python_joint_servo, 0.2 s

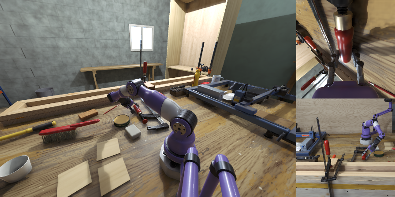R joints 19 64 62 60 36 -22, 327 -314 29, -24 -66 -71, 57 50 -65, 33. Camera 28 312 438, 27 -86 -43, -95 -30 0
arm.servo_j([0.331, 1.109, 1.088, 1.043, 0.624, -0.392])
arm.gripper.move(0.033)

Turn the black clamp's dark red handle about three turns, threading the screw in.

arm.servo_j([0.331, 1.120, 1.084, 1.046, 0.621, -0.385])
arm.gripper.move(0.048)
